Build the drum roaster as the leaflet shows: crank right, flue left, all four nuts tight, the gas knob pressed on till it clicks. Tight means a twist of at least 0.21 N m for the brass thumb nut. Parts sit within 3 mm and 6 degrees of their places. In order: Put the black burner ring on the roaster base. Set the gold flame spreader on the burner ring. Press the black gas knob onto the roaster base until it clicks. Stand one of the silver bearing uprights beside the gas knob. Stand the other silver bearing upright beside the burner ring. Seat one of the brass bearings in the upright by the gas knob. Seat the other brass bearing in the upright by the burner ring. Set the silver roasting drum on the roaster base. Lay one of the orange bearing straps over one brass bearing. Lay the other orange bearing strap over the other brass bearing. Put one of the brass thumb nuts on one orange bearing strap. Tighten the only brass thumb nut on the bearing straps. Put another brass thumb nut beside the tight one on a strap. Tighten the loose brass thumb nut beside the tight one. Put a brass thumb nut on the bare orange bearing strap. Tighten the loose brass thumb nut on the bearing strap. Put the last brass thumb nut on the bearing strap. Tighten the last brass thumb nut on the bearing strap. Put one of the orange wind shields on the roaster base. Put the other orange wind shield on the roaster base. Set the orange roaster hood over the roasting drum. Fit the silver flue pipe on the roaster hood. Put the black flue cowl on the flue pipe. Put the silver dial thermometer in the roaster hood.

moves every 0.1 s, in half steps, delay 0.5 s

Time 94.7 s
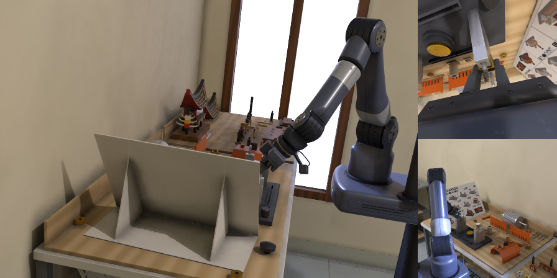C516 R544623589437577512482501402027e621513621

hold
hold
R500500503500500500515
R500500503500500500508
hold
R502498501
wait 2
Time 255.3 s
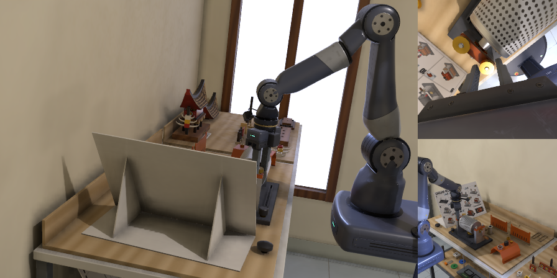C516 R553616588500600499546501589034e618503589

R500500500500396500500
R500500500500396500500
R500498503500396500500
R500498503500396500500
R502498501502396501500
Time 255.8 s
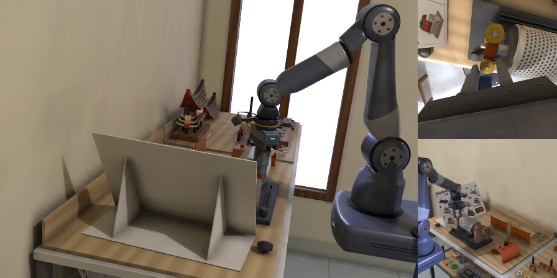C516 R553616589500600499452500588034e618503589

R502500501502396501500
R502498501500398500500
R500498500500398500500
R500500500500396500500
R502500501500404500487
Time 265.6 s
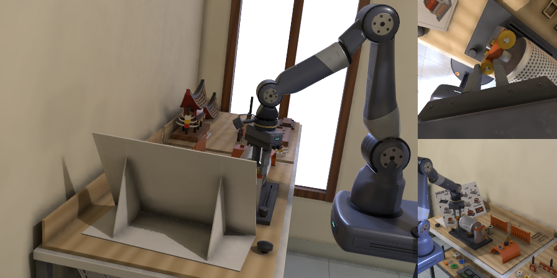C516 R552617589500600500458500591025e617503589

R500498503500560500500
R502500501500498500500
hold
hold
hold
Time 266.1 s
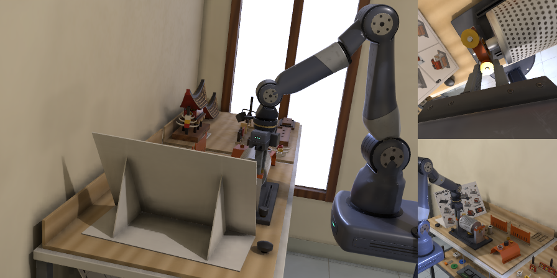C516 R553617588500600500547500588025e617503589

hold
R502500501500508500500
R502500501500518500500
R502500501500526500500
R502500501500526500500
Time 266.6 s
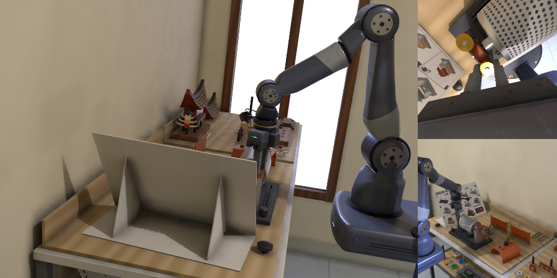C516 R553617588500600500552500586025e617503589

R502500501500518500500
hold
hold
R502500501500504500515
R502500501500502500510
hold
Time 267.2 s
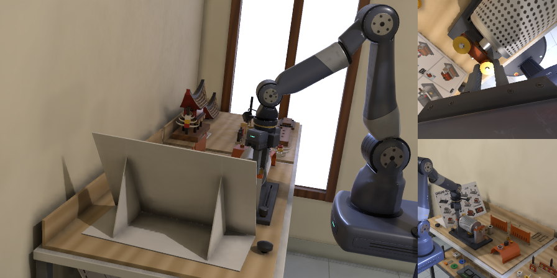C516 R553617588500600500564500577025e617503589

hold
hold
hold
hold
hold
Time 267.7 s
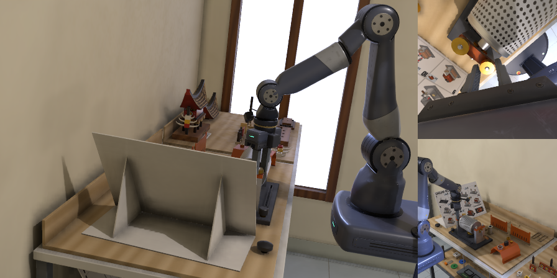C516 R553617588500600500566500575040e617503589

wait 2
R500472503
R498446506500500500510
R490436525500496500500
R479442550500490500500
R471470575500486500500
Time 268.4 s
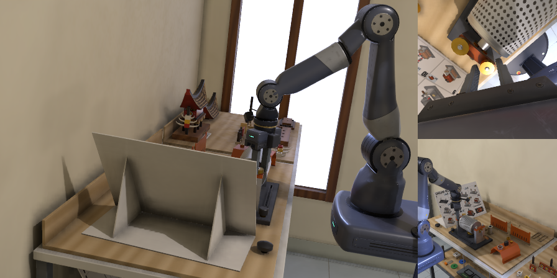C516 R553617588500600500566500575035e617503589

R465498593500486500500
R459512599500486500500
R459512599500484500500
R459514599502484501500
R461518600502484501500
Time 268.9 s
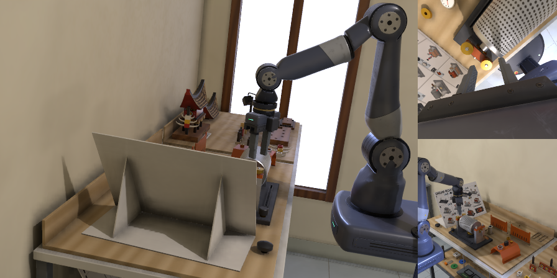C516 R549603596499600500562501578045e622502591

R462518599503484500500
R462518596503486500500
R461516597502486501500
R462516599500486500500
R461516597500484500500
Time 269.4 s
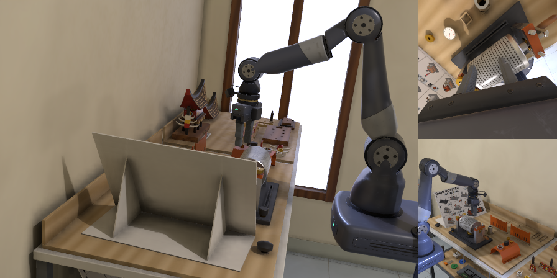C516 R539607623500600499550501586045e607507601

R459516593502484501500
R462518593502484501500
R466526588502484501500
R471548575502482501500
R478572557502482501500
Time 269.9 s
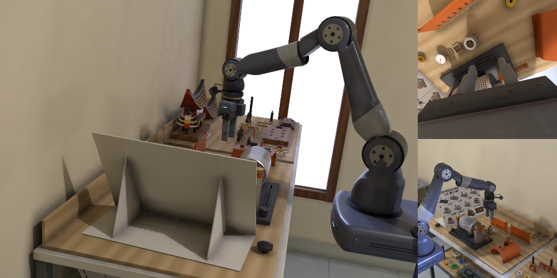C516 R528611650500600499538501593045e594518615

R488590534502488501500
R496596515502494501500
R501582506
R503562503
R503530500
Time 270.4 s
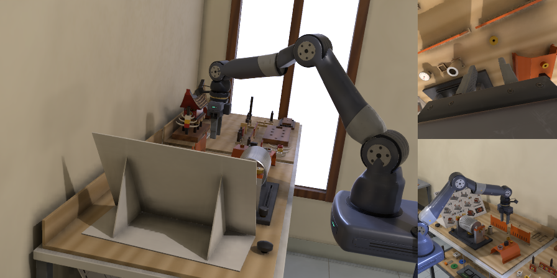C516 R518621673500600499522501598045e583534630

hold
R501498498
hold
hold
hold
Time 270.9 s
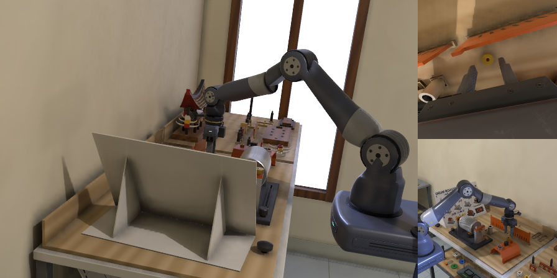C516 R517642677500600500517500598045e578542634

R504498498
R504496498
hold
R501498498
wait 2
R502514501
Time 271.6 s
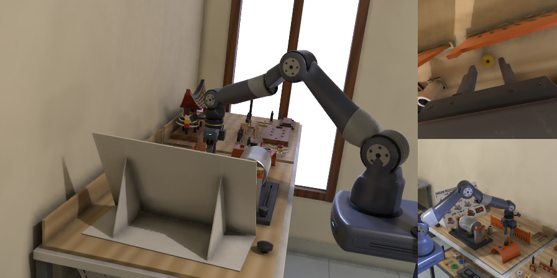C516 R517642676500600500518500598045e578542634

R502532501
R500536500
R500530500
R500516500
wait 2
R501498498500500500471
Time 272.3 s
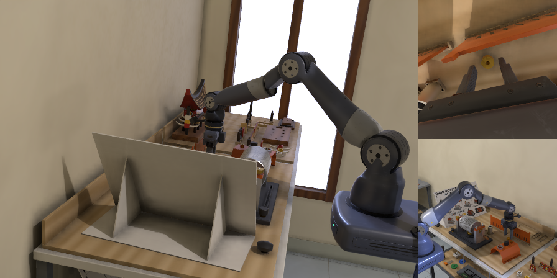C516 R517647677500600500518500598045e576545635

hold
hold
hold
hold
hold
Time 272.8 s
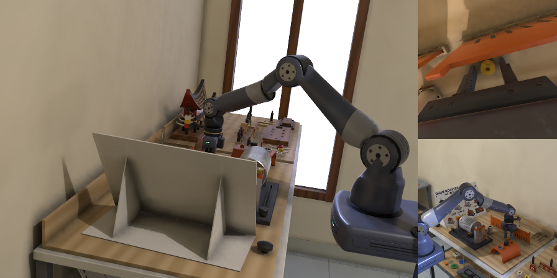C516 R517650677500600500518500598045e576546635

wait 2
R503476500
R504450501
R505426497
R508416491500496500500
R512422486500478500500
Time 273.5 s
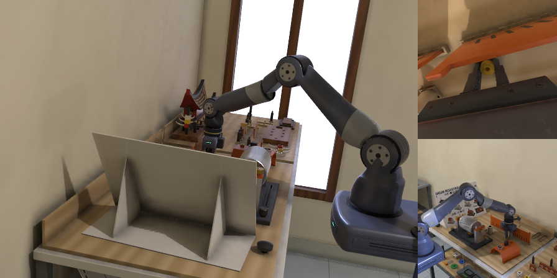C516 R517650677500600500518500598026e576546635

R514440483500456500500
R517454480498442499500
R522460477498436499500
R526466475500436500500
R530468473502434501500
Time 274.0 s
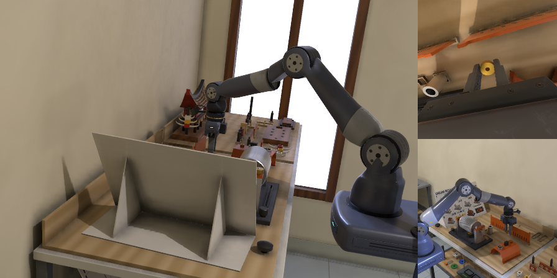C516 R518632675499600500510500599026e581536631

R533472470500434500500
R535474464500434500500
R536476463500434500500
R536476463500434500500
R538478461501436498500
